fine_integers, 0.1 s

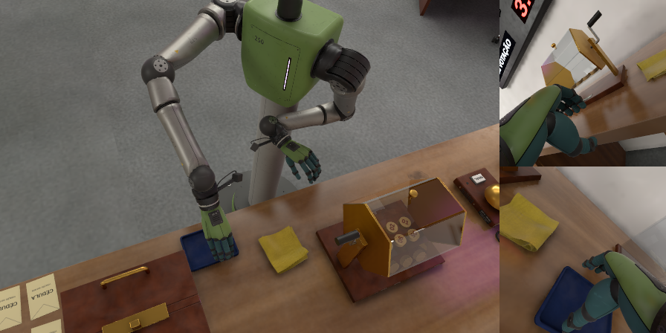R 577 173 50, 2 5 -100, 48 87 5, 96, tips 15 -12 123, 21 102 125, 4 106 125, -13 106 121, -28 104 102. L 222 257 45, 12 63 -76, -16 -75 -64, 54, tips 15 -12 124, 21 -81 125, 4 -81 125, -13 -82 122, -28 -84 110. Camera 928 447 1094, -49 -29 -82, -59 81 6
57729,17333,4979,7852,30301,844,9600,1487,-1229,12297,2089,10196,12541,445,10581,12479,-1260,10564,12102,-2838,10426,10231,22248,25706,4469,-24287,2565,-747,5426,1495,-1193,12438,2097,-8106,12518,398,-8133,12515,-1263,-8162,12158,-2754,-8361,10954

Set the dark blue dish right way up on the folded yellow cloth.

59139,15707,4514,8356,30546,834,9600,1569,-2556,11585,2090,11845,11676,445,11966,11709,-1259,11961,11383,-2784,11547,9416,22259,25690,4471,-24284,2567,-745,5431,1487,-1199,12437,2095,-8109,12515,396,-8203,12507,-1260,-8179,12160,-2752,-8357,10955
